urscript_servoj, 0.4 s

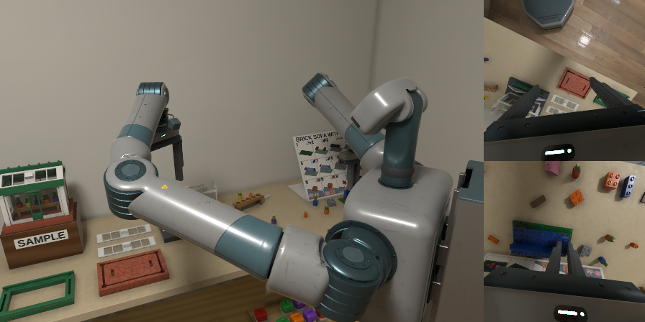R joints 122 22 114 101 -118 -53 -74, 356 -701 883, 0 0 -100, 55 84 0, 14. L joints 105 17 -76 72 98 -111 59, 668 83 1124, 0 0 -100, 0 100 0, 128. Torso joints 628. Base. Camera -88 765 1561, 53 -77 -35, -83 -56 -2
servoj([2.1281, 0.3825, 1.9849, 1.7685, -2.0648, -0.9187, -1.2897]) # right
rq_move(226) # right
servoj([1.8276, 0.2939, -1.3247, 1.2608, 1.7166, -1.9454, 1.0242]) # left
rq_move(0) # left
set_torso([0.628])
set_base([0.000, 0.000, 0.0000])

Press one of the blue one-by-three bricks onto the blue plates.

servoj([2.1058, 0.4110, 2.0325, 1.7655, -2.0395, -0.8704, -1.3050]) # right
rq_move(254) # right
servoj([1.8271, 0.2946, -1.3247, 1.2619, 1.7165, -1.9451, 1.0244]) # left
set_base([0.000, 0.000, 0.0005])
